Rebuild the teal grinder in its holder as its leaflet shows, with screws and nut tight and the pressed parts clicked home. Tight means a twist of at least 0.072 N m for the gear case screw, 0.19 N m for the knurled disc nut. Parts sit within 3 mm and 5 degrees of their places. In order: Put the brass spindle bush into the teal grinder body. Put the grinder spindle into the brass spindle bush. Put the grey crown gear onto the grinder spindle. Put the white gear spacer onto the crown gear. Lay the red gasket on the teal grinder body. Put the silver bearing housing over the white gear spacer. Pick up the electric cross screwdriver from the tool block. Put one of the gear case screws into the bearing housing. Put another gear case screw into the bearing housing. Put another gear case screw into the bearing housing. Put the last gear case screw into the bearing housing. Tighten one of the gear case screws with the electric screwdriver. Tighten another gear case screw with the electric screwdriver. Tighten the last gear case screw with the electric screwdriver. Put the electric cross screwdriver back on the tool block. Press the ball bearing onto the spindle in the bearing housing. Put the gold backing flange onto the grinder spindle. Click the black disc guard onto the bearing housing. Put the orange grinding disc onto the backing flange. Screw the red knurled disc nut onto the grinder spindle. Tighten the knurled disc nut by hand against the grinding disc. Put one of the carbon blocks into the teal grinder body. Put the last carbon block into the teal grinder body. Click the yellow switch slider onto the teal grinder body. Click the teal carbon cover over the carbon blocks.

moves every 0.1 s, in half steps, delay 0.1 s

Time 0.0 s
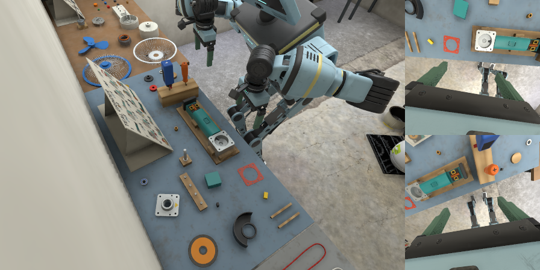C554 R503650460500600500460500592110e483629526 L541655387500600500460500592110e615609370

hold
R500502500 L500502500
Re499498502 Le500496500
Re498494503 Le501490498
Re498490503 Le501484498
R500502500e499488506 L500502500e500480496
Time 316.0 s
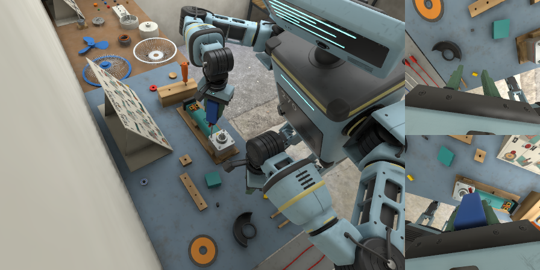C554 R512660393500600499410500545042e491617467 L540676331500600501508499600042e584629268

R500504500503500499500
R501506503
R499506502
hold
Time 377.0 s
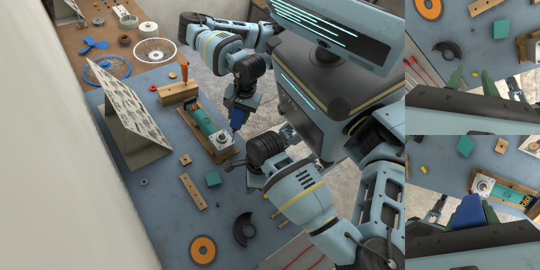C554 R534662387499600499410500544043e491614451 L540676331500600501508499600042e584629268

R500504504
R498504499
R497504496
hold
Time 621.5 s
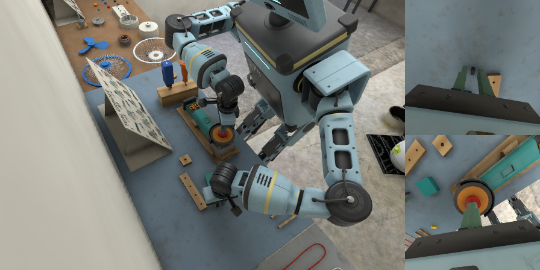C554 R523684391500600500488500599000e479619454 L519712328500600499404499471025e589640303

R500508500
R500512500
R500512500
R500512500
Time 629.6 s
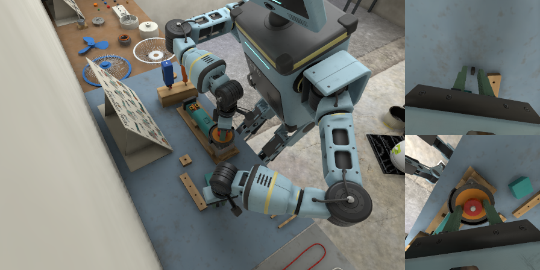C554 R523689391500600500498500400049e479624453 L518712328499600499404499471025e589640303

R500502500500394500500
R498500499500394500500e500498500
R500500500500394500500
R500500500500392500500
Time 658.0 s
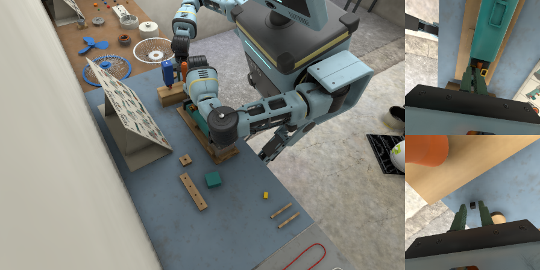C554 R478712494500600500401500486028e495632565 L497699440500600500415500447007e519645366

hold
L501506503502500501500
L503506504502494501500
hold
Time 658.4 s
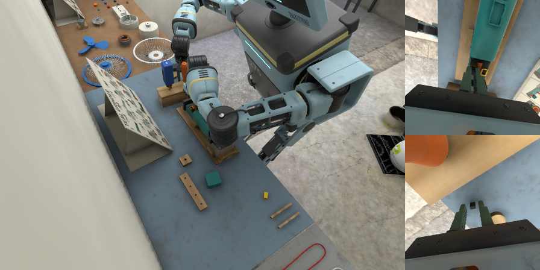C554 R478712494500600500401500486028e495632565 L497699440500600500415499448007e519645366

L503506502
L503506502501506498500
L504506500501508498500
L504506500500502500500
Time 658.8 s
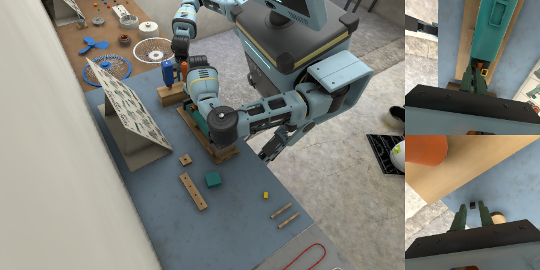C554 R478712494500600500401500486028e495632565 L497699440500600499414499448007e519645366

L503508499500496500500
L502508497501494498500
L502506497
L501506498499502497500
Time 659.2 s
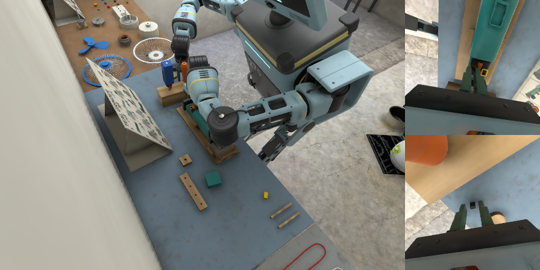C554 R478712494500600500401500486028e495632565 L497699440499600500416499446007e519645366

L500508500498506499500
hold
L499506497500498500500
L498506499500494500500
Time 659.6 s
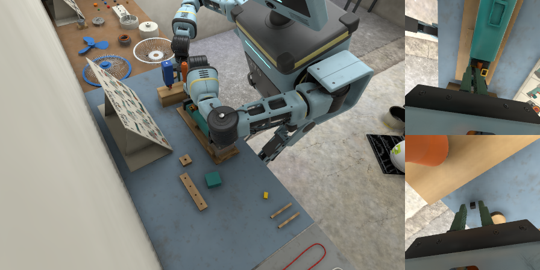C554 R478712494500600500401500486028e495632565 L497699440500600499414499448007e519645366

L500506500
L500508500500502500500
L498506499500506500500
L499506502
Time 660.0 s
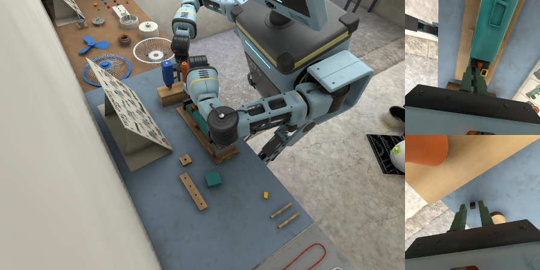C554 R478712494500600500401500486028e495632565 L497699440500600500415499448007e519645366

L500508500500500500500
L500506500500494500500
hold
L500506500500500500500
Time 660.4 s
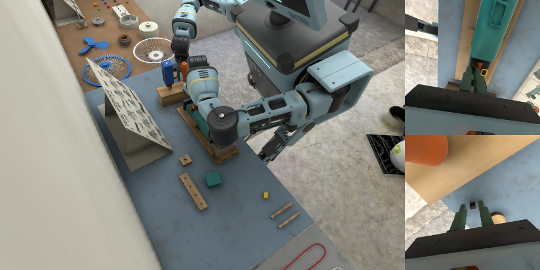C554 R478712494500600500401500486028e495632565 L497699440500600499415499447007e519645366

L500508500500506500500
L500508500500506500500
L501506498500500500500
L501506498500494500500
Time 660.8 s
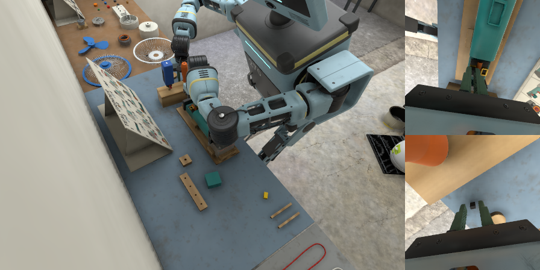C554 R478712494500600500401500486028e495632565 L497699440499600500414499449007e519645366

L501506498500494500500
L499508497
L498506499500504500500
L498506499500506500500
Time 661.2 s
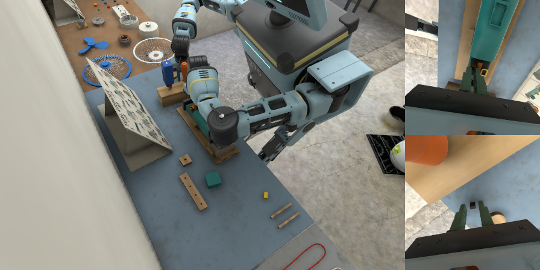C554 R478712494500600500401500486028e495632565 L497699440499600500416499446007e519645366

hold
L498508499500496500500
L498508499500492500500
L499506502500496500500
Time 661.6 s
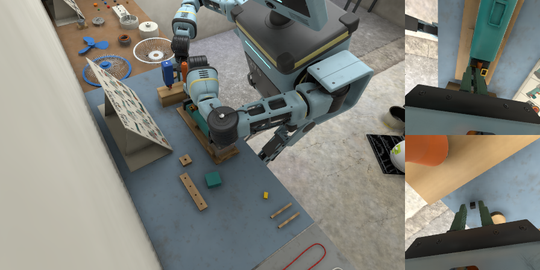C554 R478712494500600500401500486028e495632565 L497699440499600500415499448007e519645366

L499506502500504500500
L499506502500508500500
L502506501
L502506501500498500500
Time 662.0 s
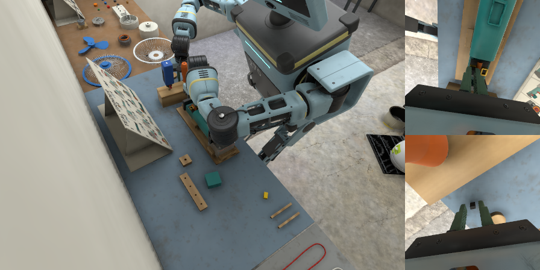C554 R478712494500600500401500486028e495632565 L497699440500600500414500449007e519645366

L501506503500492500500
L503508502
L504506500500502500500
L503506499501506498500
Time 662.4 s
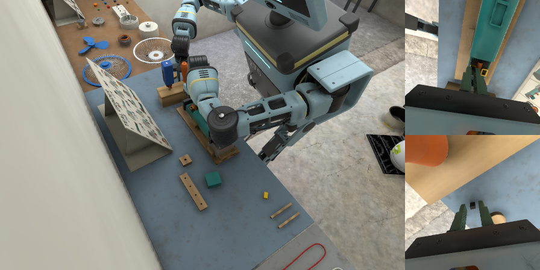C554 R478712494500600500401500486028e495632565 L497699440499600499416499446007e519645366

L501506498501506498500
L502508497500500500500
L502506497500494500500
L499506497
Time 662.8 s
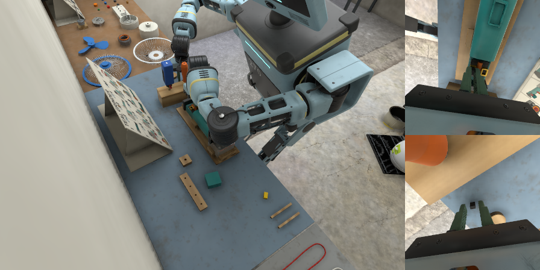C554 R478712494500600500401500486028e495632565 L497699440499600500415499448007e519645366

L497508496
L497508498498504499500
L497506498498506499500
L496506500500502500500
